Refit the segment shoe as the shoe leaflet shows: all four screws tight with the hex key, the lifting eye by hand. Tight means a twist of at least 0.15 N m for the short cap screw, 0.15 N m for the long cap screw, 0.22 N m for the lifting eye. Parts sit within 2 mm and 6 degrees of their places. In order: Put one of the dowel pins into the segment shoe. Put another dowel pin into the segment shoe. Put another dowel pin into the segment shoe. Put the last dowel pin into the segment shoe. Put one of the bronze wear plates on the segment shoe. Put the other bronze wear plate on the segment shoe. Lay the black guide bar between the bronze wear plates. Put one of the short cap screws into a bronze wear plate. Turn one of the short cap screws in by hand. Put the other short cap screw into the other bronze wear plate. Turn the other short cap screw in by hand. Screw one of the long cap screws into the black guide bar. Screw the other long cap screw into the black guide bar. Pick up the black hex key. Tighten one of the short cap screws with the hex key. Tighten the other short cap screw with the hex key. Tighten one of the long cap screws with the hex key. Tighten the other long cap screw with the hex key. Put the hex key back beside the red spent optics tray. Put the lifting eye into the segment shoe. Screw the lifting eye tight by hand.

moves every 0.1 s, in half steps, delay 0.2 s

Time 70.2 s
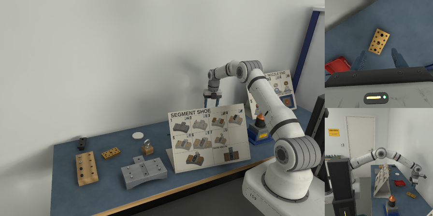C529 R581678573500600500600500500068e598584488

R500508498500522500500
R500514496500528500500
R498518494500530500500
R496520494500532500500
R492520496500532500500
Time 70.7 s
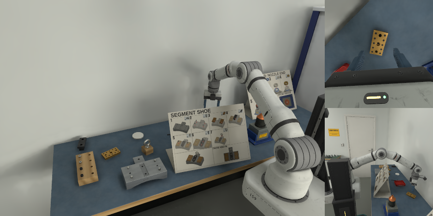C529 R581681572500600500598500479072e598585488

R492518498500526500500
R492518500500520500500
R494524500500516500500
R494530500500512500500
R496530500
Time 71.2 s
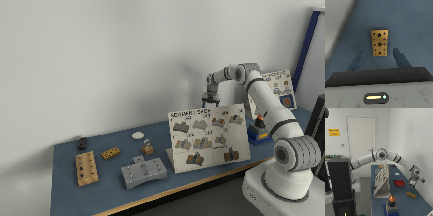C529 R580686572500600500590500456072e597587489

R498526500
R500514500
hold
hold
R500500500
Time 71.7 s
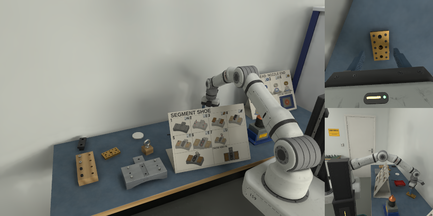C529 R579692572500600500588500453072e596591491

R500502500
R504512498
R506524496
R506536498
R504540500
R502534498
